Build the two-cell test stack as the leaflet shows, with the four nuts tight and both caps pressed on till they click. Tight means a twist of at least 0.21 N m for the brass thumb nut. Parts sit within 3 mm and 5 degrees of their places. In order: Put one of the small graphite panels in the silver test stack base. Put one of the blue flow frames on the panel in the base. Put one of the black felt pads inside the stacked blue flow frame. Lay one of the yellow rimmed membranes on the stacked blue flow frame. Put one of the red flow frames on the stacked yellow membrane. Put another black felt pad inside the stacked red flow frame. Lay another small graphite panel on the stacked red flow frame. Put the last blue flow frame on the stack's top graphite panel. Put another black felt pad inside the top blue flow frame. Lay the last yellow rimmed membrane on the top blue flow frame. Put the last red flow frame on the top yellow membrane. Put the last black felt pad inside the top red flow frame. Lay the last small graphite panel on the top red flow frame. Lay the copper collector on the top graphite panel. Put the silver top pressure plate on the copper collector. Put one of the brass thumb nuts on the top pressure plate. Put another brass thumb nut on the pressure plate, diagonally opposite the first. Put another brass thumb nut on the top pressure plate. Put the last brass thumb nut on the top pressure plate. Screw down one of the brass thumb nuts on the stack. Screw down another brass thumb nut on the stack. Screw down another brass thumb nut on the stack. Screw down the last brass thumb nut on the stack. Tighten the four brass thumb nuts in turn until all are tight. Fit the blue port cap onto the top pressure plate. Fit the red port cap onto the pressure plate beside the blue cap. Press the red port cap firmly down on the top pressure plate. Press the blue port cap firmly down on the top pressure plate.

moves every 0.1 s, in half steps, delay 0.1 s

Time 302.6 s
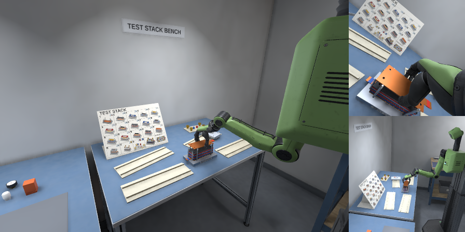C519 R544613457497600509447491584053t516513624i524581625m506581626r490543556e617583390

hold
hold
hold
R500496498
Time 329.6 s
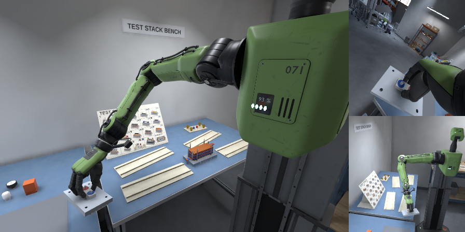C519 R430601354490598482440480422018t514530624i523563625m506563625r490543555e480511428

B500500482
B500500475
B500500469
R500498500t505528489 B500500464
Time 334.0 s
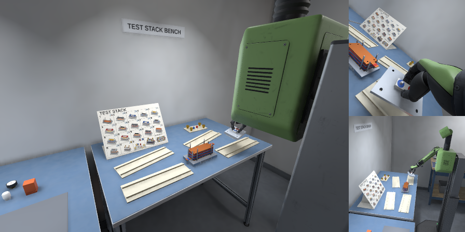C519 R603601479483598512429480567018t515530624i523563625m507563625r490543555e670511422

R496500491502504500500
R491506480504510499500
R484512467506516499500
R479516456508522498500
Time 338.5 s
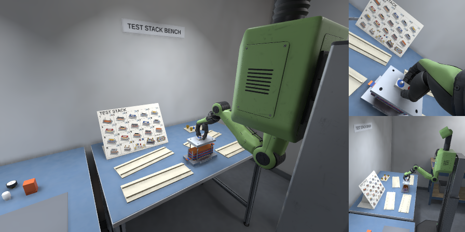C519 R541602455499600501445499583018t515530624i523563625m507563625r490543555e594586383

B500500512
hold
hold
R509498502500502500500 B500500500
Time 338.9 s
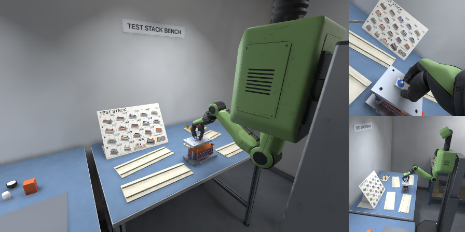C519 R537602454499600501442499581018t515530624i523563625m507563625r490543555e593586383

R516502507500506498500
R526508512499508496500
R530510513501508496500
R521510509501506498500
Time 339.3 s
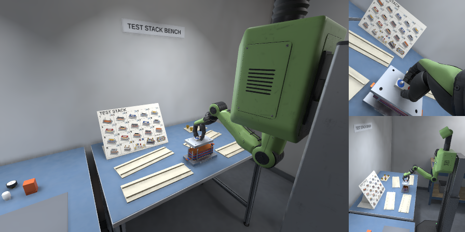C519 R541604456501600500445501584018t515530624i523563625m507563625r490543555e598586385

R509508504
R502504500
Rt502528489
hold
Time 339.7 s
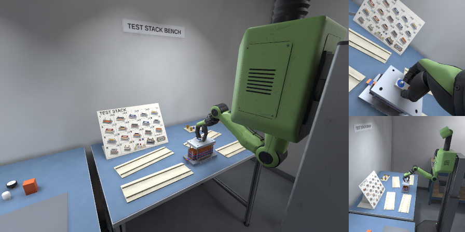C519 R543606457502600501447500585018t515530624i523563625m507563625r490543555e599586385

hold
R500496500498500499500
hold
R498498500
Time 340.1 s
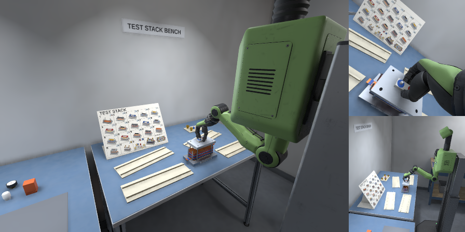C519 R543606457502600500447501585018t515530624i523563625m507563625r490543555e599586386

R500500498
R500502498
R500504498
R500502500
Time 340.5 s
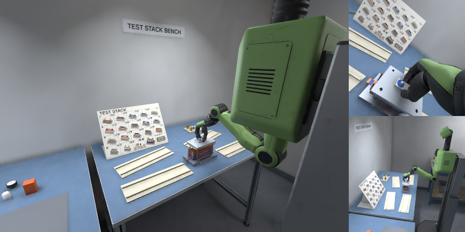C519 R543607457503600500447502585018t515530624i523563625m507563625r490543555e599586385

R500500500
hold
hold
hold
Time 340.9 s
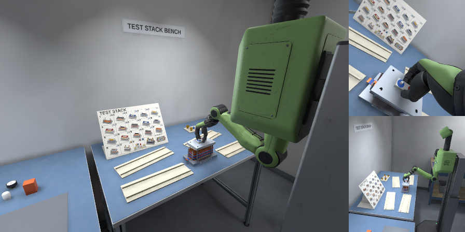C519 R543608457503600500447502585018t515530624i523563625m507563625r490543555e599586385

R500498498
R500500498
hold
R500498498
R500498498
hold
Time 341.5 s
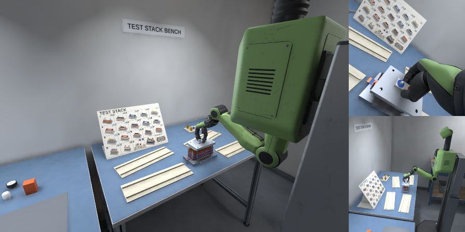C519 R543608457502600500447502585018t515530624i523563625m507563625r490543555e599586385

R502498500500502500500
hold
R500496500500500500500
R498496500502498500500
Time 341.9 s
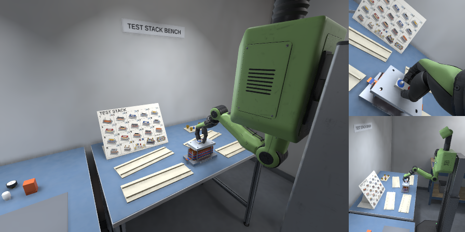C519 R543609457502600499448502585018t515530624i523563625m507563625r490543555e600586385

hold
R500498498500500500500
R500498498
R500498498
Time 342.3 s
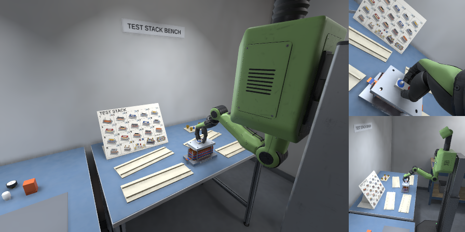C519 R543609457502600500447502585018t515530624i523563625m507563625r490543555e599586385

R500498498
hold
R501498498
R502498500
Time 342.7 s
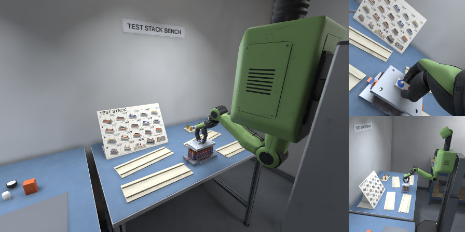C519 R543609457502600500447502585018t515530624i523563625m507563625r490543555e600586384

hold
R498496500
R498498500
hold
hold
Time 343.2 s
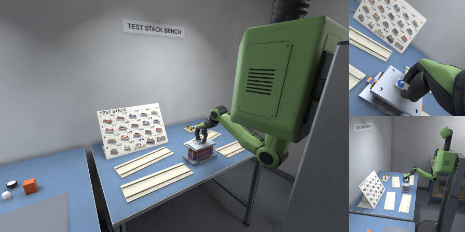C519 R543610457502600500447502585018t515530624i523563625m507563625r490543555e600586384

R500498498
hold
R501500498
hold
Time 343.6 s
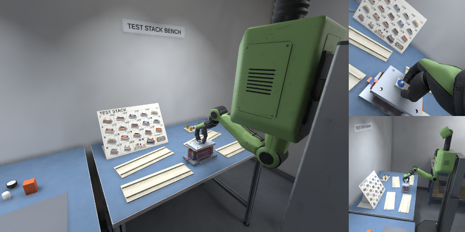C519 R543610457502600500447501585018t515530624i523563625m507563625r490543555e600586384

R500500498
hold
hold
R500496498
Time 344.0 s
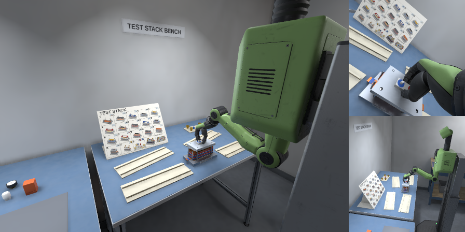C519 R543610457502600500447502585018t515530624i523563625m507563625r490543555e600586384

R500494498
R500490500
R500486500
R500486500
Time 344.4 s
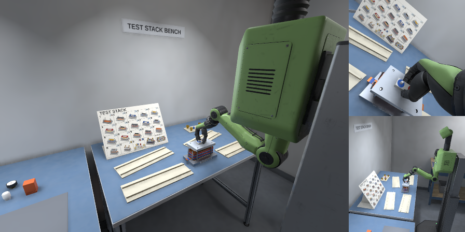C519 R543609457502600499447502585018t515530624i523563625m507563625r490543555e599586385

R500490498
hold
R500494500
hold
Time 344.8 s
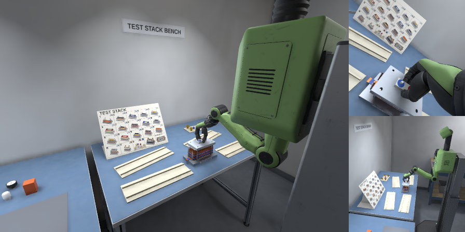C519 R543608457502600500447502585018t515530624i523563625m507563625r490543555e599586385

hold
R500498498
R500500498
hold
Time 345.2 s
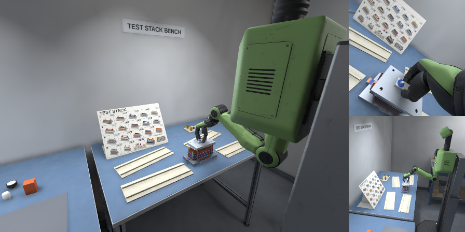C519 R543608457502600500447501585018t515530624i523563625m507563625r490543555e599586385

R500498498
R500498498
R500498498500502502500
R498498499
